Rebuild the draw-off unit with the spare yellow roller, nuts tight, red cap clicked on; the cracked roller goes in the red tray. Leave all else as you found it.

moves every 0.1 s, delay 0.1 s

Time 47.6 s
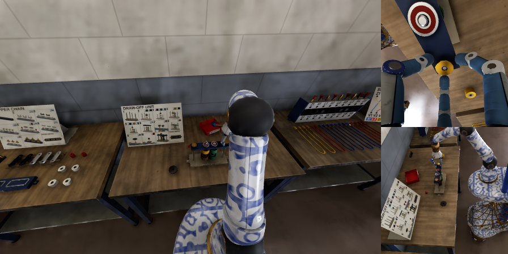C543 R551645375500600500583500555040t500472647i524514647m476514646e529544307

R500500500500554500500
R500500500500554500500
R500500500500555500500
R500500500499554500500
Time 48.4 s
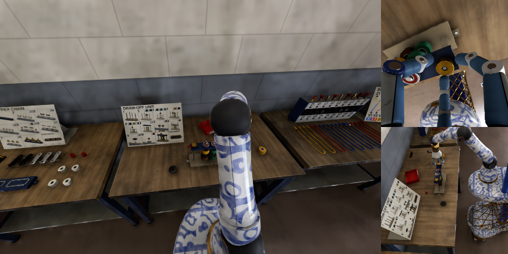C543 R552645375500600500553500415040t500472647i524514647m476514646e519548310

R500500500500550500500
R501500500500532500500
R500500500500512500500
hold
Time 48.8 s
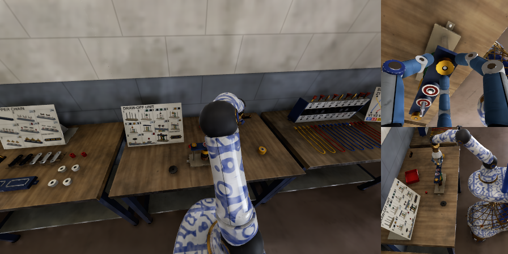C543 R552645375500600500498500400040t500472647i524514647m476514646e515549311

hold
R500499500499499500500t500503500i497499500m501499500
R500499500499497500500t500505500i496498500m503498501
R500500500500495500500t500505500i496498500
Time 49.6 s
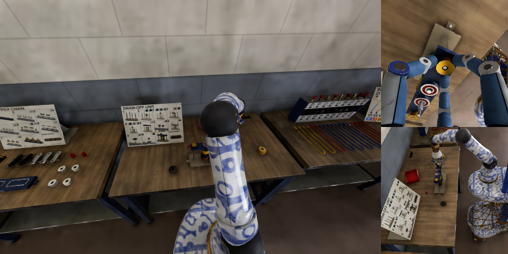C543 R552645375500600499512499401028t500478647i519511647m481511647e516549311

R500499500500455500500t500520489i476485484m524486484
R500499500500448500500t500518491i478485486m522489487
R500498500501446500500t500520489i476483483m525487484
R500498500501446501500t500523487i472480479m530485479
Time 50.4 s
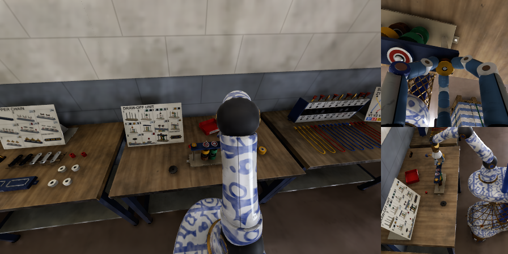C543 R551645375501600500600499499023t500481645i516511645m482509645e527545307

R500498500501446501500t500524486i472479477m532485477
R500498500501446500500
R500498500500447500500
R500498500500447500500
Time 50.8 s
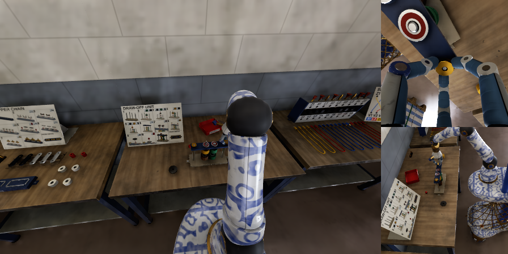C543 R551645375501600500571499570023t500481645i516511645m482509645e531544306

R500498500500446500500
R500498500500447500500
R500498500500446500500i472478477m532485477
R500498500500447501500
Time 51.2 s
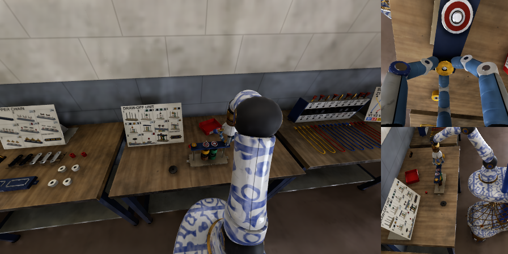C543 R551645375501600500500500600023t500481645i516511645m483509645e536543305

R500498500500447501500
R500498500500446500500
R500498500500447500500
R500498500500447500500
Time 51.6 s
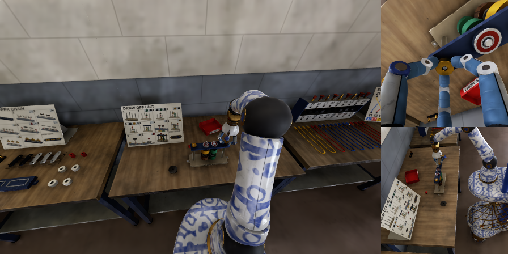C543 R551645375500600500430500571023t500481645i517510645m483509645e540543304

R500498500500446500500
R499498500500446500500
R500498499500446500500
R500498499500446500500
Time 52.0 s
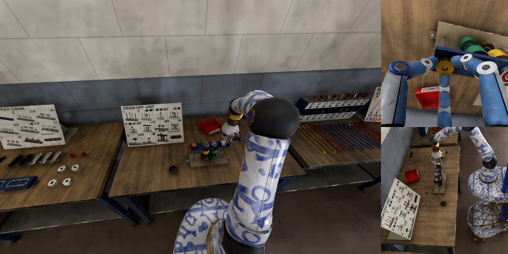C543 R551645375500600500400500500023t500481645i517509645m483509645e544543304

R500498499500447500500
R500498499500446501500
R500498499500450501500
R500498499501468500500e501500498
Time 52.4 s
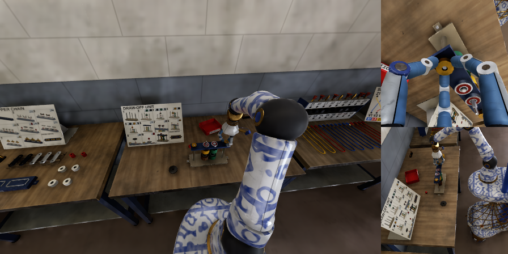C543 R551645375499600499429499430023t500481645i517509645m483509645e548544304

hold
Rt500525485i470480476
hold
Rt500520489i476484483m525487484
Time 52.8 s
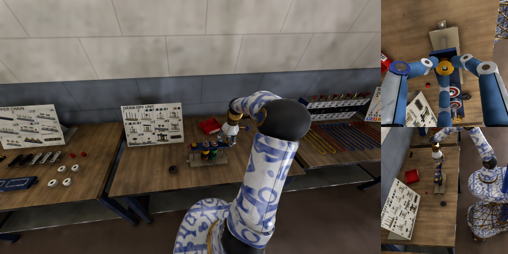C543 R551645375500600500444500417023t500481645i517509645m483510645e547544303

R500498499500502500500t500507497i491494496m509495496
R500498499500504500500t500499500i501500500m499500500
R500499500500507500500t500499500m499501500
R501499500500512500500t500499500i501501500m499501500
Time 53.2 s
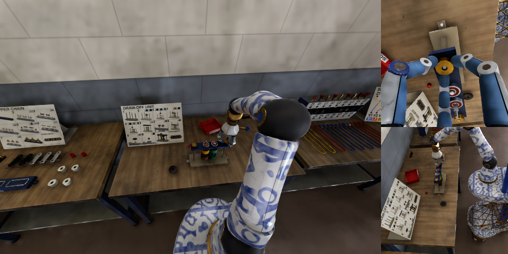C543 R551645375500600500439500421027t500479646i519510646m481510646e547544303

R501499500500528500500t500499499i501501499m499501499
R500499500500544500500t500496499i503502499m497501499
R499500500500552500500
R499500500500554500500t500498500i502501500
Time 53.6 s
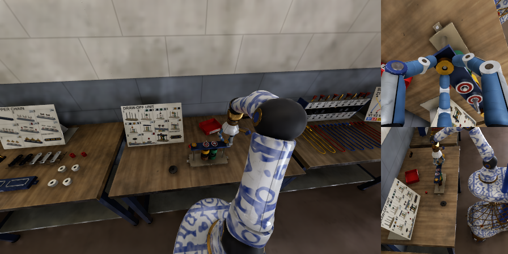C543 R551644375500600500406500466033t500476645i521511645m479512645e544543304

R500500499499554500500t500498501i502501501m498501501
R500500499499555501500i502502501m498501501
R500500500500555500500t500498501m498501501
R500500500500554500500t500498501
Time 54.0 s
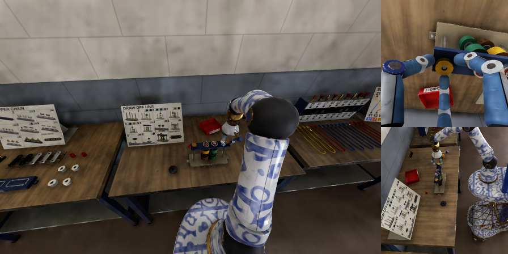C543 R551645375500600500410500543037t500474646i523513646m477513646e540543304

R500500500500554500500m499501501
R500499500500555500500
R500499500500554500500
R500500500499554500500
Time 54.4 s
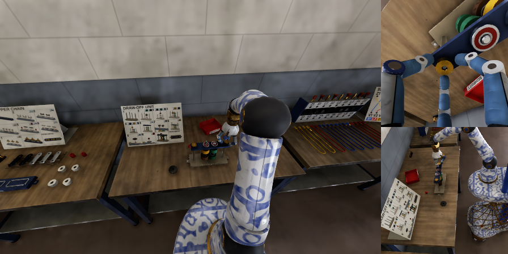C543 R551644375500600501469499595039t500472647i524514646m476514647e537543304

R500500500499554500500
R500500500500554500500
R500500500500555500500
R500500500500555500500
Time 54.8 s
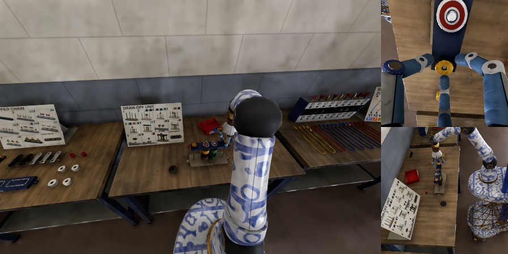C543 R551644375500600500547500588039t500472647i524514646m476514647e533544306

R500500500500554500500
R500500500500554500500
R500500500500555500500e486503504
R500500500500555500500
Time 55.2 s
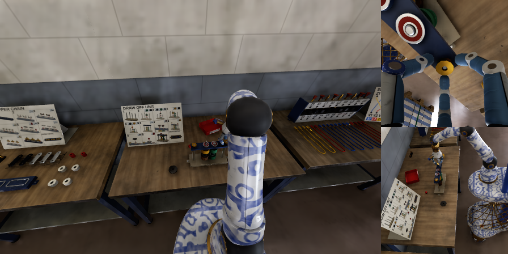C543 R551645375500600500596500529039t500472647i524514646m476514647e528544307

R499500500499554500500
R500499500499554500500
R500499500500555500500
R500500500500554499500
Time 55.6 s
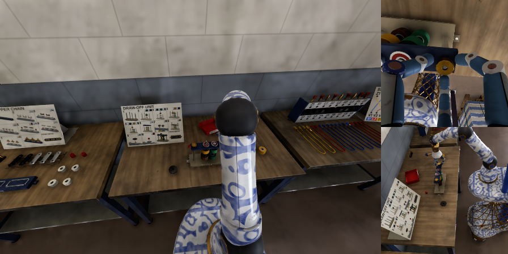C543 R551644375500600500587500451039t500472647i524514646m476514647e523546308

R500500500500554499500
R500500500500554500500
R500500500499554500500
R500500500499551500500
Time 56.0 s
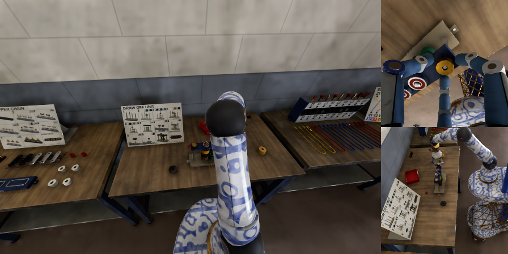C543 R551644375500600500525500403039t500472647i524514646m476514647e517548310

R499500501500532500500
R500500500500512500500
hold
hold
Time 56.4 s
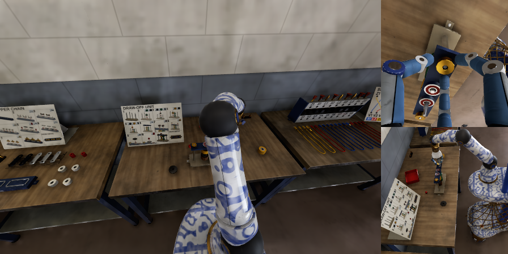C543 R551645375500600499496499400039t500472647i524514646m476514647e515549311

R500500500500499500500t500503500i499499501m503498500
R500500500500497500500t500505500i497498501m505497500
R500500500500495500500i496498500
R500499500500493500500t500505500i495497500m505497500
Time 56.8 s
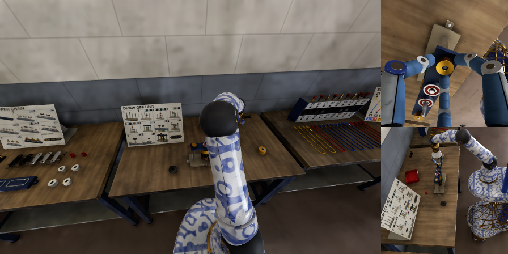C543 R551645375500600499501499400032t500476647i522512647m480512647e515549311

R500499500500489500500t500504499i494497498m506497498
R500500500500483500500t500517492i478488488m522487487
R500500500501469500500t500504498i494497497m506496497
R500499500501455500500t500511495i485490492m516491492
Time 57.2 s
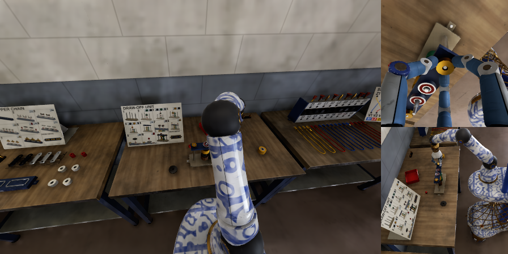C543 R551645375500600499528499404024t500481645i518511646m483509646e518548310

R500499500500448500500t500519491i476484485m526486484
R500499500500446500500t500526485i468480476m534482475
R500499500500446500500i469481477m533483476
R500499500501446500500t500523487i471481479m531484478
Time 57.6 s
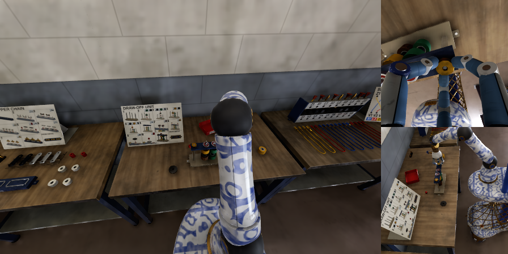C543 R551645375501600499587499452022t500481645i517511645m483509646e523546308

R500499500501447501500t500522488i473482481m529485480
R500499500500446501500t500520489i474483482m529486481
R500499501500446500500i475483483m528486482
R500499501500446500500t500520490m528487483
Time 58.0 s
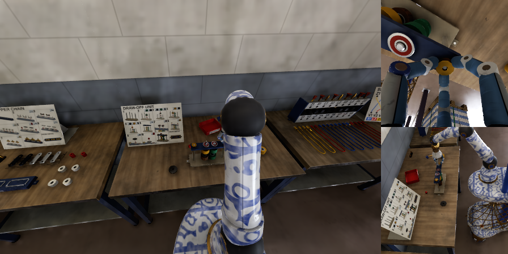C543 R551645375501600500596499528023t500481645i517511645m483509646e528544307

R500499501500447500500t500519490i476484484m527487483
R500499501500446500500
R500499501501447501500
R500499501500446501500i477485485
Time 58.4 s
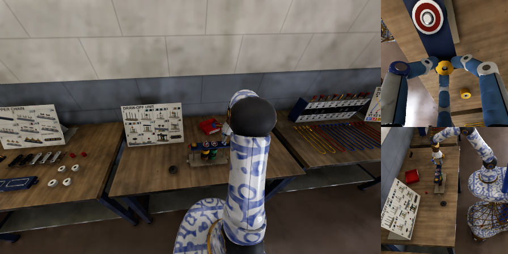C543 R552645375501600500548500588023t500481645i517510645m483509646e533544306

R500499500500446500500t500519490
R499499500500446500500m526488484
R499499500500447500500
R499499500500446501500
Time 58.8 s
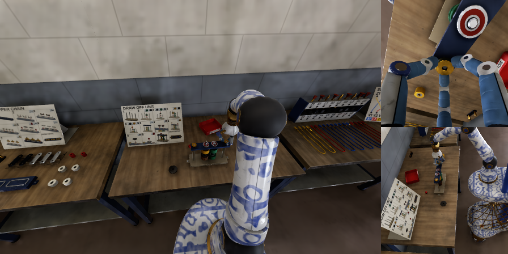C543 R551645375500600500471500596023t500481645i517510646m483509646e537543305

R499499500500446501500
R499499500500446500500
R499499500500447500500
R499499500500446500500
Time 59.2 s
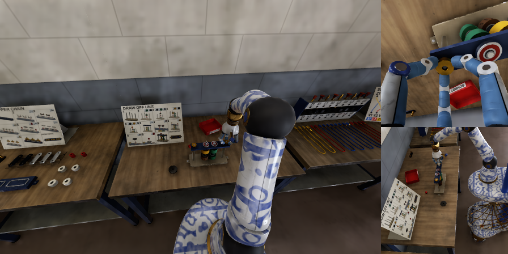C543 R551645375500600500412500547023t500481645i517510646m484509646e541543304

R500499500500446500500
R500499499500446500500
R500499499500447500500t500518491i477485486m525488485
R500499499500446500500
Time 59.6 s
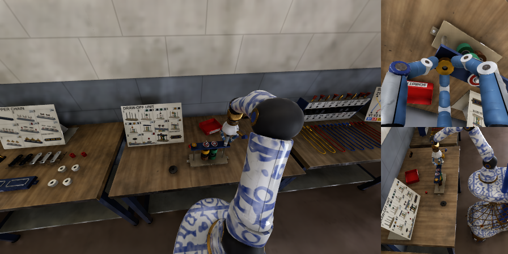C543 R551644375500600500405500470023t500481645i518510646m484509646e545543303

R500499499500447500500
R500499499500450500500e505500500
R500499499500468500500
R500499499500488500500t500517491i478486486m524488485
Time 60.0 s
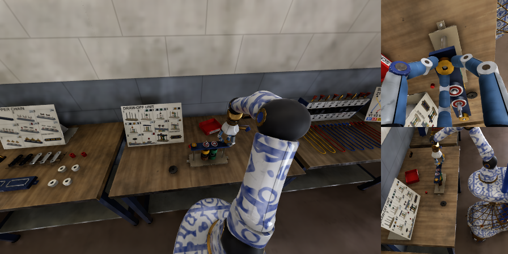C543 R551645375500600500443500418023t500481645i518510646m484510646e547544303

Rt500517492m523488486
Ri478487487
Rt500513494i483490491m518491490
R501499499500502500500t500505498i494496497m506497497
R501499499500504500500t500499500i501500500m500501500
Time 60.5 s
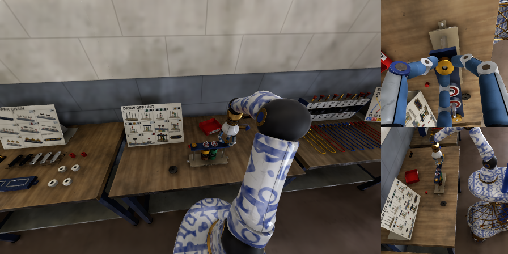C543 R551645375500600500444500417024t500480646i518510646m483510646e547544303

R501499499500507500500t500499500i501501500m499501500
R501500500500512500500t500498500i501501500m499501500
R500500500500528500500i502501500m499501500
R500500500500545500500t500495500i504503500m495502500
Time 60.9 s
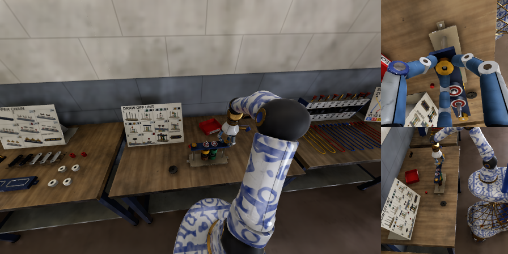C543 R551645375500600500427500431029t500478646i520511646m481512647e546544303

R500500500500553500500t500495500i504503500m494502499
R500500500500555500500m495502500
R500499500500555500500
R499499500500555500500t500499500
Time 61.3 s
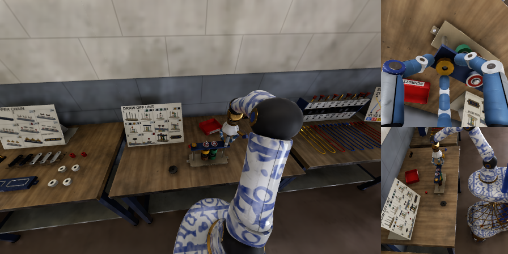C543 R551644375500600501400500504039t500473646i524513646m476514646e542543304

R500500500499555500500
R500500500499555500500
R500500500500555500500
R500500499500554500500
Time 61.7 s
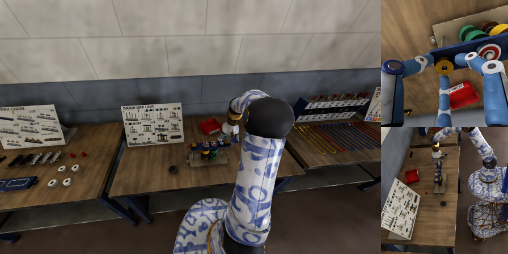C543 R551645375500600500434500575039t500472646i524513646m476514646e539543304

R500500499500553500500
R500500500500554500500
R500500500500555500500
R500500500500554500500
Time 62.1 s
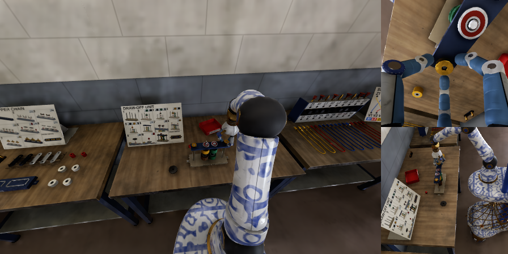C543 R551645375500600500507500600039t500472646i524513646m476514646e535543305

R500500500500554500500
R500500500500554500500
R500499500500555500500
R500499500500554500500
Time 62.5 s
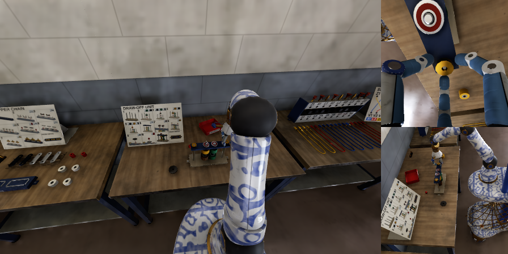C543 R551645375500600500577500564039t500472646i524513646m476514646e531544306

R500500500500554500500
R500500500500554500500e486504504
R500500500500554500500
R500500500499555500500
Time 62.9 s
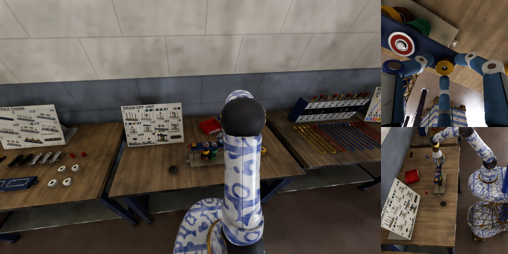C543 R551644375500600500599500490039t500472646i524513646m476514646e525545307

R500500500499555500500
R500500500500554500500
R500500500500554500500
R500500500500555500500
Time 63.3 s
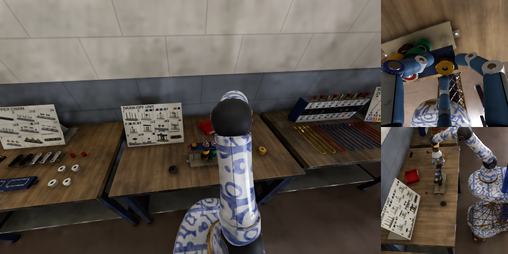C543 R551644375500600500562500422039t500472646i524513646m476514646e521547309

R500500500499555500500
R499499500499551500500
R500500500500533499500
hold
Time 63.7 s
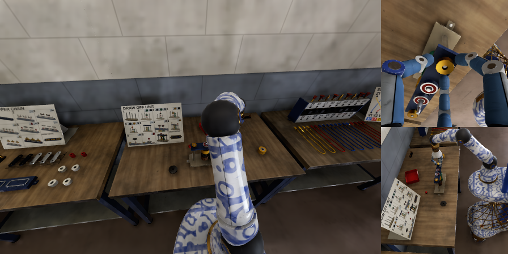C543 R551644375500600500499500400039t500472646i524513646m476514646e515549310

hold
hold
Rt500504500i496498500m504498500
R500499500500498500500
R500499500500495500500m504498500
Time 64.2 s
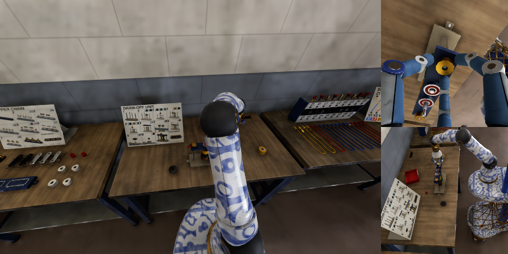C543 R551644375500600500498500400036t500474646i523513646m477513647e515549310

R500500500500493500500t500504500i496498500m504498500
R500500500500489500500t500504500m504498500
R500500500500483500500t500504499i494497498m506496498
R500500500500468500500t500515493i479488488m521488488
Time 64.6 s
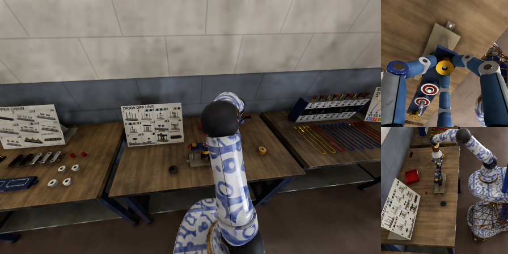C543 R551644375500600500511500401028t500478646i519512647m481511647e517548310

R500499500500455500500t500525485i468480476m531482476
R500499500500448500500m531484477
R500499501500446500500t500526484i468478474m533484475
R500498501500446501500t500529481i465475467m537483469
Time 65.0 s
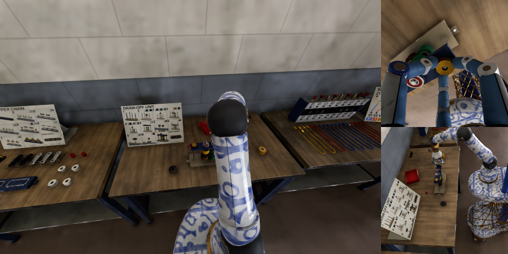C543 R551645375501600499570499429023t500481645i516513645m483507645e522546309

R501498501501447501500t500532478i462472462m541481464
R500498501501447501500t500533477i462471460m541481462
R500498501501446500500i462471460m543481461
R500498501500446500500i462470460
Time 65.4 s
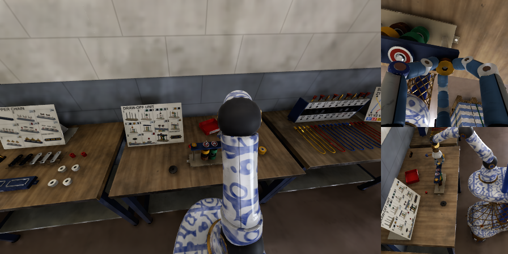C543 R551645375500600500600500499022t500482644i515513645m483506645e527545307

R500498501500447500500
R500498501500447500500i463470460m542483462
R500498501501446501500
R499498501500446501500
